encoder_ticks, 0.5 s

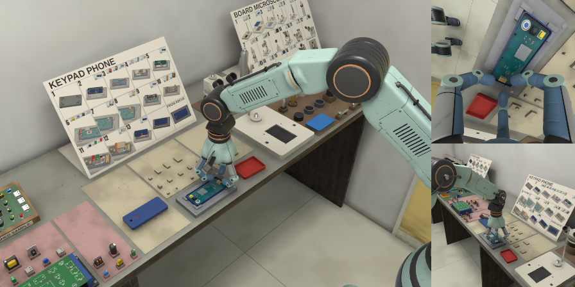R joints 1 34 81 0 54 21, 555 -8 32, 0 0 -100, 93 -37 0, 29, tips 0 -24 132, 19 11 132, -19 11 132. Torso joints 154. Camera 159 778 866, 36 -69 -63, -89 -46 0
2057,2429,2972,2051,2662,2282,29,0,-24,132,19,11,132,-19,11,132,154

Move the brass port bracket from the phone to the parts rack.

2057,2432,2975,2051,2656,2258,30,0,-22,132,19,11,133,-20,11,132,154
